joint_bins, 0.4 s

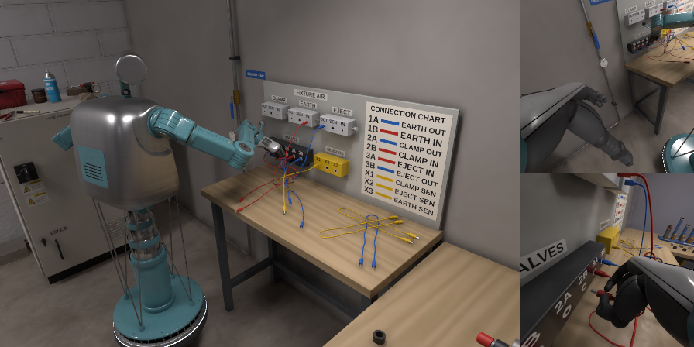R joints 51 39 -48 91 7 -108 141, 574 -405 128, 53 -16 -83, -27 -96 2, 2, tips 17 33 108, 19 55 109, 6 44 63. L joints -20 54 49 128 101 -86 1, 307 350 230, -17 -38 -91, -91 42 0, 96, tips 15 12 123, 21 -106 124, 4 -106 125. Torso joints 317. Base. Camera -813 -1308 790, 73 55 -41, 58 -81 -6

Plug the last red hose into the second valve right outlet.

138 123 123 112 132 131 126 1 128 128 128 128 128 128 128 128 128 128 128 128 128 128 128 128 255 128 128 128 128 128 128 128 128 128 128 128 128 128
